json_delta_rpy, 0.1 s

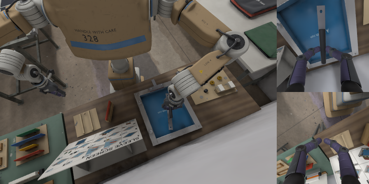R 260 -311 161, 0 0 -100, 20 98 0, 4, tips 0 -11 146, 0 10 146. L 355 297 115, 0 0 -100, 3 100 0, 9, tips 0 14 145, 0 -12 146. Base. Camera 574 165 836, -41 -5 -91, 3 100 -7

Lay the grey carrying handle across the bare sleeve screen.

{"left": {"position": {"x": 1.2, "y": -20.9, "z": 2.0}, "rotation": {"roll": 0.0, "pitch": -0.1, "yaw": 3.8}, "grip": 0.00}}
